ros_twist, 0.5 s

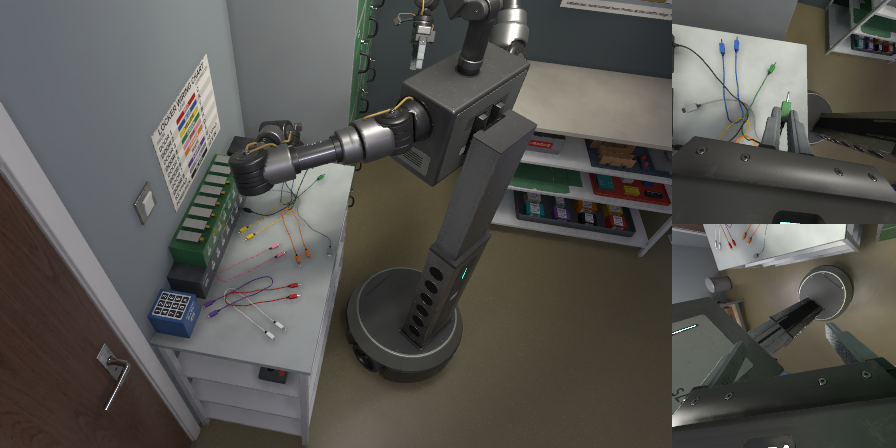R 317 -140 480, -34 44 -83, 59 -59 -55, 110. L 394 269 218, 12 -52 -84, -90 -42 13, 11. Base. Camera -506 1050 1348, 44 -46 -77, -68 -73 5

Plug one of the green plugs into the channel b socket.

right_twist: {linear: {x: 0.000, y: 0.000, z: 0.000}, angular: {x: 0.00, y: 0.00, z: 0.00}}
right_gripper: {position: 0.110}
left_twist: {linear: {x: -0.006, y: 0.084, z: 0.242}, angular: {x: -0.22, y: 0.09, z: 0.04}}
left_gripper: {position: 0.000}
cmd_vel: {linear: {x: 0.000, y: 0.000}, angular: {z: 0.000}}
